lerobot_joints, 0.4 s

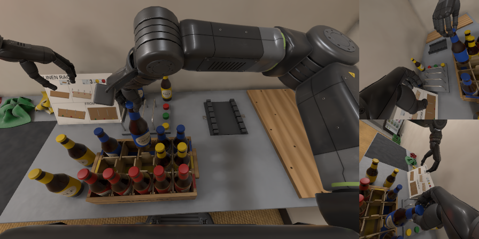R joints 100 10 -78 112 73 -71 45, 341 138 1143, 8 3 -100, 50 86 7, 18, tips 16 31 124, 22 64 125, 3 64 126, -13 58 121, -27 61 109. L joints 91 77 -71 92 117 -76 -39, 442 380 1144, 5 -7 -100, -57 82 -9, 40, tips 15 -19 125, 21 -74 125, 4 -74 126, -13 -75 122, -28 -76 110. Torso joints 344. Base. Head 0 52. Camera 72 3 1428, 61 0 -79, 0 -100 0
{"right_j1.pos": 99.6, "right_j2.pos": 10.5, "right_j3.pos": -78.1, "right_j4.pos": 111.8, "right_j5.pos": 72.7, "right_j6.pos": -71.2, "right_j7.pos": 45.4, "right_grip.pos": 19, "right_thumb_x.pos": 15.6, "right_thumb_y.pos": 30.7, "right_thumb_z.pos": 123.9, "right_index_x.pos": 21.8, "right_index_y.pos": 63.7, "right_index_z.pos": 125.4, "right_middle_x.pos": 3.5, "right_middle_y.pos": 64.4, "right_middle_z.pos": 125.9, "right_ring_x.pos": -12.8, "right_ring_y.pos": 58.3, "right_ring_z.pos": 121.3, "right_little_x.pos": -27.2, "right_little_y.pos": 61.3, "right_little_z.pos": 108.8, "left_j1.pos": 90.9, "left_j2.pos": 77.3, "left_j3.pos": -71.1, "left_j4.pos": 91.7, "left_j5.pos": 117.4, "left_j6.pos": -76.5, "left_j7.pos": -39.3, "left_grip.pos": 42, "left_thumb_x.pos": 15.2, "left_thumb_y.pos": -19.2, "left_thumb_z.pos": 124.5, "left_index_x.pos": 21.2, "left_index_y.pos": -74.4, "left_index_z.pos": 125.5, "left_middle_x.pos": 4.0, "left_middle_y.pos": -74.0, "left_middle_z.pos": 125.6, "left_ring_x.pos": -12.6, "left_ring_y.pos": -74.5, "left_ring_z.pos": 121.6, "left_little_x.pos": -27.8, "left_little_y.pos": -76.2, "left_little_z.pos": 109.5, "t1.pos": 343.8, "forward.pos": 0.0, "left.pos": 0.0, "turn_left.pos": 0.0, "pan.pos": 0.0, "tilt.pos": 51.5}

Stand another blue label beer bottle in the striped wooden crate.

{"right_j1.pos": 100.3, "right_j2.pos": 10.6, "right_j3.pos": -79.4, "right_j4.pos": 112.5, "right_j5.pos": 72.6, "right_j6.pos": -70.2, "right_j7.pos": 46.3, "right_grip.pos": 3, "right_thumb_x.pos": 16.6, "right_thumb_y.pos": 45.3, "right_thumb_z.pos": 119.7, "right_index_x.pos": 20.6, "right_index_y.pos": 54.7, "right_index_z.pos": 122.8, "right_middle_x.pos": 4.0, "right_middle_y.pos": 59.3, "right_middle_z.pos": 123.7, "right_ring_x.pos": -12.9, "right_ring_y.pos": 58.3, "right_ring_z.pos": 121.3, "right_little_x.pos": -27.1, "right_little_y.pos": 61.3, "right_little_z.pos": 108.8, "left_j1.pos": 91.3, "left_j2.pos": 77.2, "left_j3.pos": -70.8, "left_j4.pos": 91.6, "left_j5.pos": 117.4, "left_j6.pos": -77.0, "left_j7.pos": -39.0, "left_grip.pos": 42, "left_thumb_x.pos": 15.5, "left_thumb_y.pos": -19.6, "left_thumb_z.pos": 124.5, "left_index_x.pos": 21.2, "left_index_y.pos": -74.4, "left_index_z.pos": 125.4, "left_middle_x.pos": 4.0, "left_middle_y.pos": -74.0, "left_middle_z.pos": 125.5, "left_ring_x.pos": -12.6, "left_ring_y.pos": -74.6, "left_ring_z.pos": 121.6, "left_little_x.pos": -27.8, "left_little_y.pos": -75.6, "left_little_z.pos": 109.5, "t1.pos": 340.2, "forward.pos": 0.0, "left.pos": 0.1, "turn_left.pos": 0.0, "pan.pos": -0.1, "tilt.pos": 51.6}
